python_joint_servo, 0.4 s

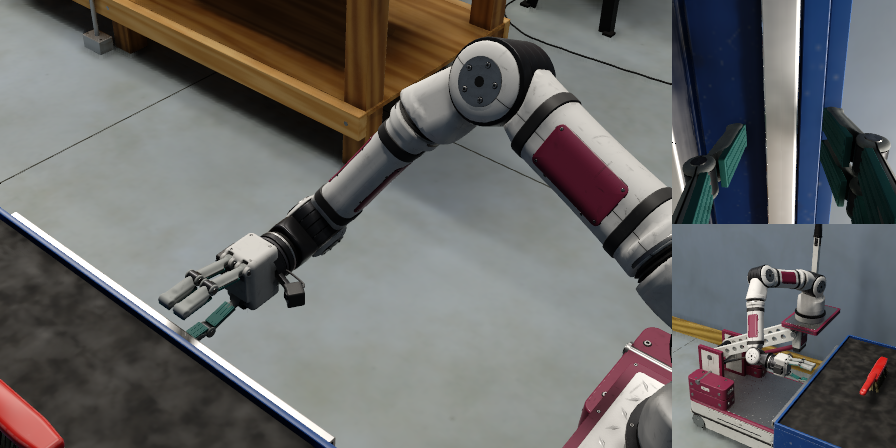R joints 107 67 26 88 73 72 -59, 547 -567 138, 100 0 0, 0 0 100, 56. Torso joints 370. Camera 1038 79 959, -59 -49 -64, -65 76 2
arm.servo_j([1.863, 1.172, 0.452, 1.541, 1.277, 1.257, -1.033])
arm.gripper.move(0.056)
torso.move(0.370)

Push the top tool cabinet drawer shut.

arm.servo_j([1.941, 1.166, 0.407, 1.527, 1.211, 1.345, -1.009])
arm.gripper.move(0.075)
